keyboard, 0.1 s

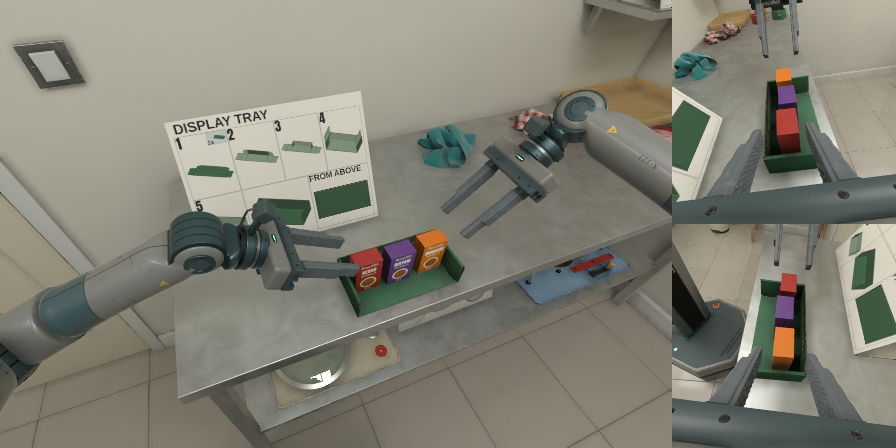R 242 461 457, -65 73 -21, -31 0 95, 61. L 14 479 380, 80 51 32, 37 0 -93, 59. Base. Head 0 46. Camera 1451, 0 72 69, 100 0 0

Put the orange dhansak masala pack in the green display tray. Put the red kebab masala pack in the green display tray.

R> d21 r11 w3 e3 z2 L> a21 r9 s1 q1 j1 z2
